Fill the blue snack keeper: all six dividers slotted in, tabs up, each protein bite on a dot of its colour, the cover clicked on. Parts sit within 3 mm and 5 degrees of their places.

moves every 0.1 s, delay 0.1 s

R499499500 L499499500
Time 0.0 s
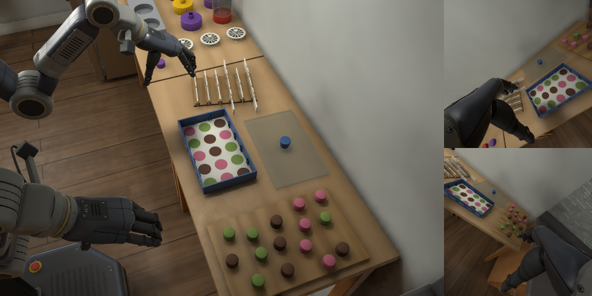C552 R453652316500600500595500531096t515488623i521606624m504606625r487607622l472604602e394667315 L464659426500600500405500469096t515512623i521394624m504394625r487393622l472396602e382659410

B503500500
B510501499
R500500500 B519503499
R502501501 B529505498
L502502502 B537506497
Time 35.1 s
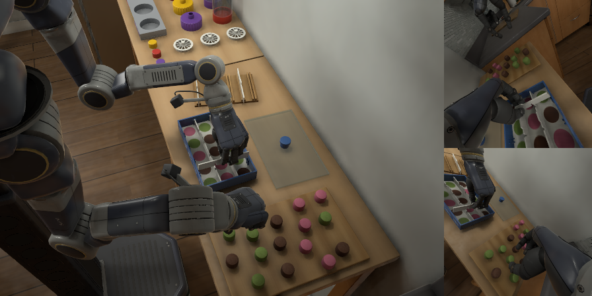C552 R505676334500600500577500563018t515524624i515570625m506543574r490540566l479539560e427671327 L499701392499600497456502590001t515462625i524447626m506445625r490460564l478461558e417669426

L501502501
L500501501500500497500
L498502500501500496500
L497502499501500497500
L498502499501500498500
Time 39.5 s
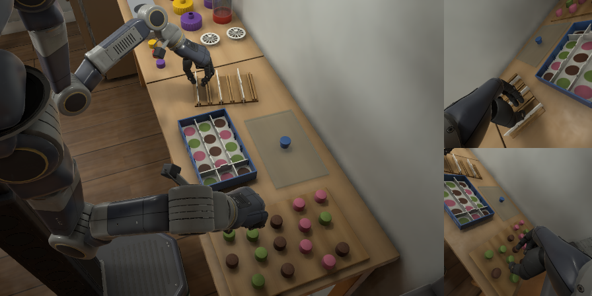C552 R505676334500600500577500563018t515524624i515570625m506543574r490540566l479539560e427671327 L479697466500600500400500501013t514467625i524439626m506439625r490460566l479461559e397670423

L496513509500493500500
hold
hold
L500500499501500500500
hold
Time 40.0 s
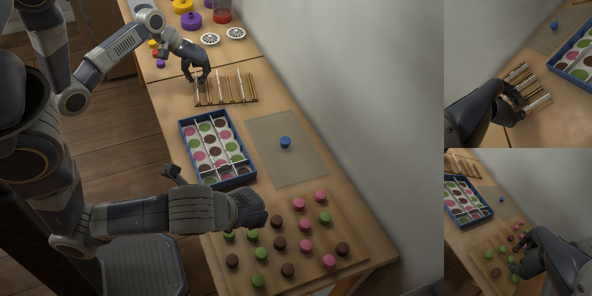C552 R505676334500600500577500563018t515524624i515570625m506543574r490540566l479539560e427671327 L477702472500600499401500489013t514467625i524439626m506439625r490460566l479461559e396670422

hold
L500507499
L501515499
L501517499
L500513499
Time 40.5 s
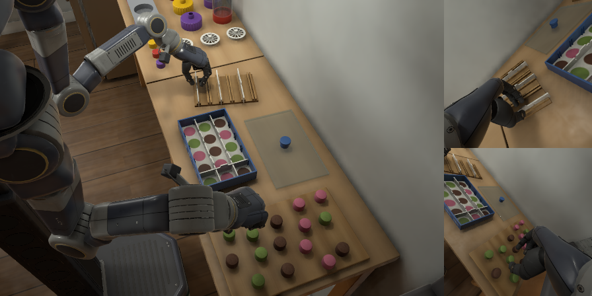C552 R505676334500600500577500563018t515524624i515570625m506543574r490540566l479539560e427671327 L477706472500600500401500489013t514467625i524439626m506439625r490460566l479461559e396670422

L499507499
hold
hold
hold
Lt501494500i500507500m500505500
hold
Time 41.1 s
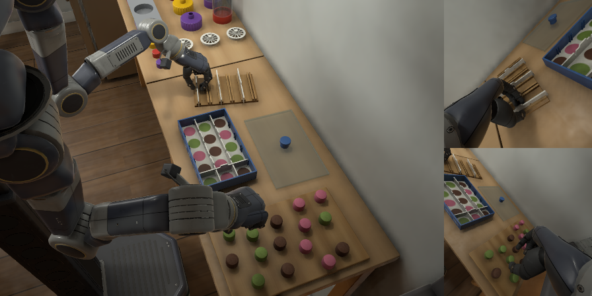C552 R505676334500600500577500563018t515524624i515570625m506543574r490540566l479539560e427671327 L478709472500600500401500489013t514467625i524439626m506439625r490460566l479461559e395670421

Li500507499m500505500
Lt500495500i500506499m500505500
Lt500495500m500505500
L499499500t500498499i499502499m500501499
L499494500r500500499l500500499
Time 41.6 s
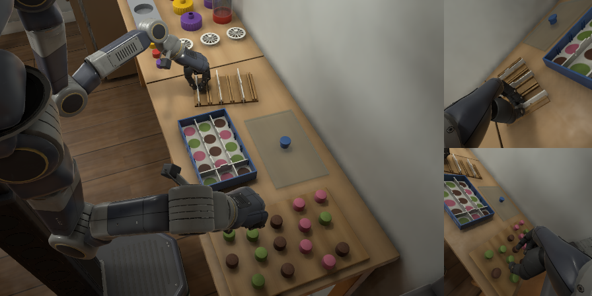C552 R505676334500600500577500563018t515524624i515570625m506543574r490540566l479539560e427671327 L478709472500600500401500489001t515462625i525447626m506445626r490460566l479461559e395670421

L499485500t500498498r500500498
L499477499500501500500l500500498
L499474499500503500500i500501500
L502474491500509500500
L506474476500517500500
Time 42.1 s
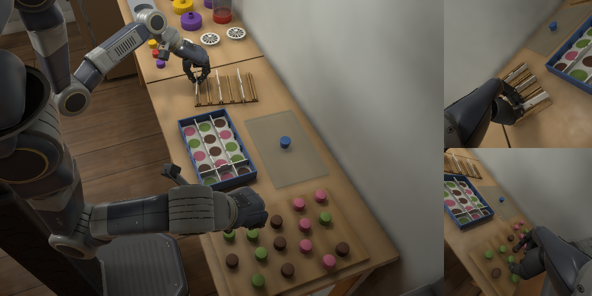C552 R505676334500600500577500563018t515524624i515570625m506543574r490540566l479539560e427671327 L478701472500600500400500491001t515462624i524447625m506445625r490460564l478461558e397670422

L510479461500524500500
L512488451500527500500
L513494446499528500500
L513497445499529500500
L513499445500529500500
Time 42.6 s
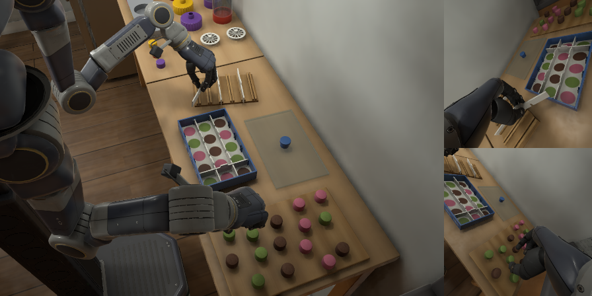C552 R505676334500600500577500563018t515524624i515570625m506543574r490540566l479539560e427671327 L483692450500600500406500534001t515462624i524447626m506445625r490460564l478461557e400671425

L513500445500529500500
L513500445499529500500
L514500445499528500500
L513503448500527500500
L511507453499525500500
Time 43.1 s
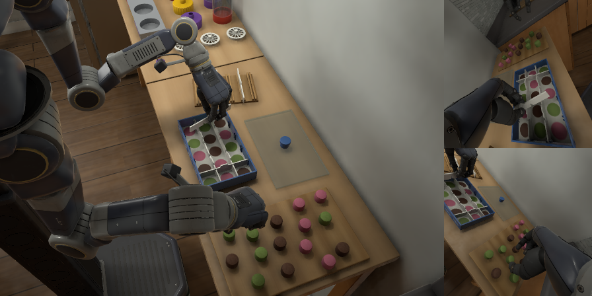C552 R505676334500600500577500563018t515524624i515570625m506543574r490540566l479539560e427671327 L491692420500600501438499578001t515462624i524447626m506445625r490460564l478461557e409670427

L507511465499520500500
L503515481499513499500
L501513494499506499500
L499506499
L499501500500500500500
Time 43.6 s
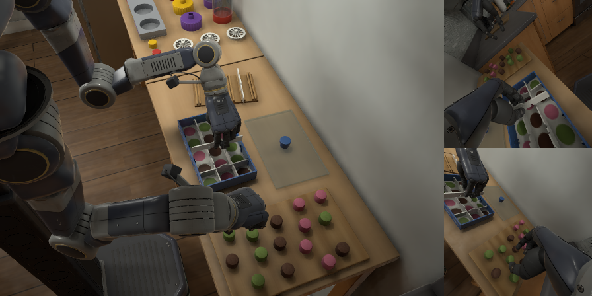C552 R505676334500600500577500563018t515524624i515570625m506543574r490540566l479539560e427671327 L495698404500600500466500594001t515462624i524447626m506445625r490460564l478461557e417669428

hold
L499499501
L499499501498499500500
L499500501496498500500
L499501501495497500500
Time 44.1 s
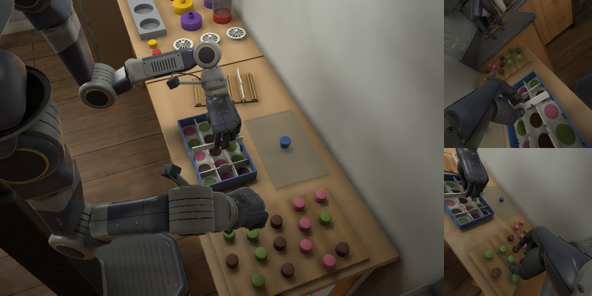C552 R505676334500600500577500563018t515524624i515570625m506543574r490540566l479539560e427671327 L495698404500600499466501594001t515462624i524447626m506445625r490460564l478461557e416669428

L499501501494497500500
L499501501494497500500
L500501501494497500500
L499502501496498500500
L499502500
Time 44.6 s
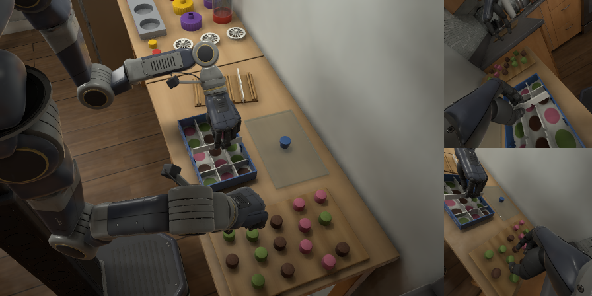C552 R505676334500600500577500563018t515524624i515570625m506543574r490540566l479539560e427671327 L495699404500599488461511591001t515462624i524447626m506445625r490460564l478461557e415669428

L499502500
L499501500
L499501500
hold
hold
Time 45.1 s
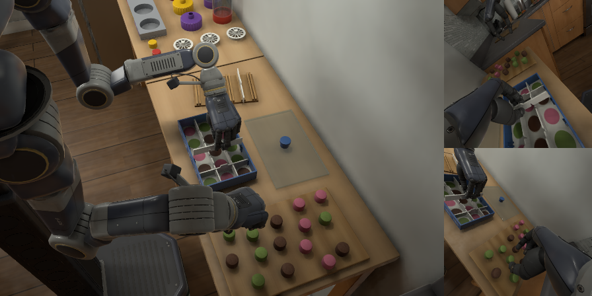C552 R505676334500600500577500563018t515524624i515570625m506543574r490540566l479539560e427671327 L495700404500599487460512591001t515462624i524447626m506445625r490460564l478461557e414669428

hold
L498503499499500501500
L499506499
L500504500
L501501501
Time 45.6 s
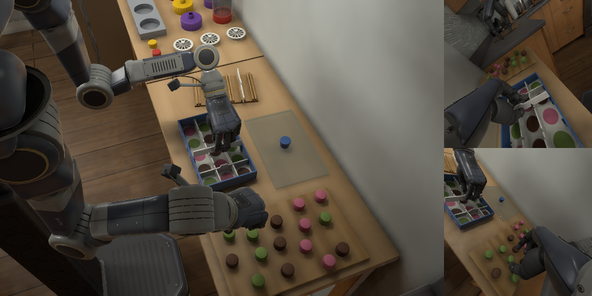C552 R505676334500600500577500563018t515524624i515570625m506543574r490540566l479539560e427671327 L495702404498599486460512591001t515462624i524447626m506445625r490460564l478461557e414669428

L499501501501501498500
L498502500502500496500
L497502499502500496500
L498503499
L498506500500500499500
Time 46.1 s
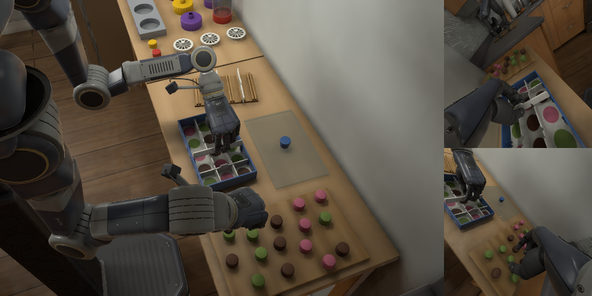C552 R505676334500600500577500563018t515524624i515570625m506543574r490540566l479539560e427671327 L495703404503599488461512591001t515462624i524447626m506445625r490460564l478461557e412670428

L498508500
L499505500
hold
hold
L499505500501500499500
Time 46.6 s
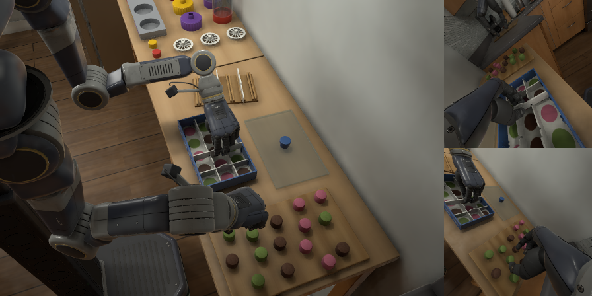C552 R505676334500600500577500563018t515524624i515570625m506543574r490540566l479539560e427671327 L495706404503599488461512591001t515462624i524447626m506445625r490460564l478461557e411670427

L499511500502500499500
L499511499
L499508499
hold
hold
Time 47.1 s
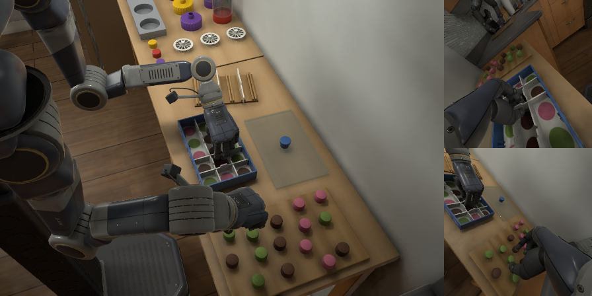C552 R505676334500600500577500563018t515524624i515570625m506543574r490540566l479539560e427671327 L495710404504599490461511591001t515462624i524447626m506445625r490460564l478461557e410670427

Lm500501500r500499499
hold
Lt500499500
Lr500501500
L499499500t500501500i500499500m500499500r500501501
Lt500502500i500497500m500497500
Lt500504500i500496500m500496500
L499497500t500504500i500496500m500495500
L499494500i500495500r500500501l500500501
L499487500l500500502
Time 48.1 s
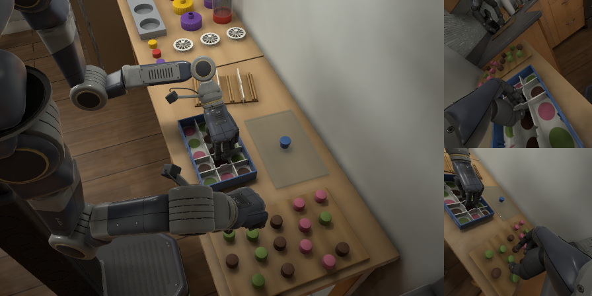C552 R505676334500600500577500563018t515524624i515570625m506543574r490540566l479539560e427671327 L495710404504599490461511591008t515466624i524443625m506441625r490460564l478461557e410670427

L499479502500499500500r500500502
L499474510501492500500
L499473521501484500500
L499479537501478501500
L499487552502474502500
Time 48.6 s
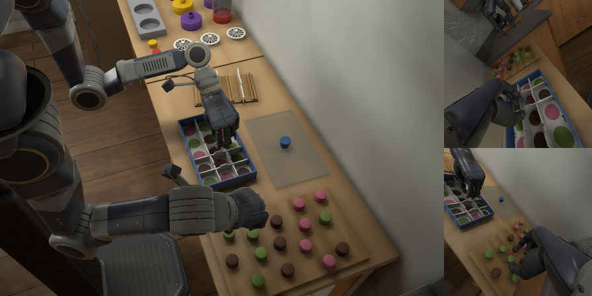C552 R505676334500600500577500563018t515524624i515570625m506543574r490540566l479539560e427671327 L495699408506599491450510586012t515467624i524439625m506439625r490460566l478461559e409670427

L499494558502472502500
L499499559502471502500
L499500559502472502500
L500499559502472502500
L500499559501472502500
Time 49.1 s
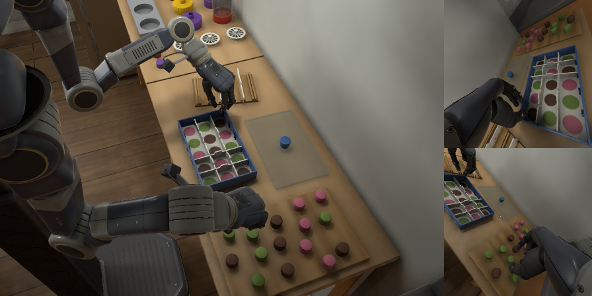C552 R505676334500600500577500563018t515524624i515570625m506543574r490540566l479539560e427671327 L495695439505600497413506549012t515467624i524439625m506439625r490460566l478461559e406670427

L499501558501472502500
L499505554501473503500
L499510547501476502500
L500514531501482501500
L500515515501488501500
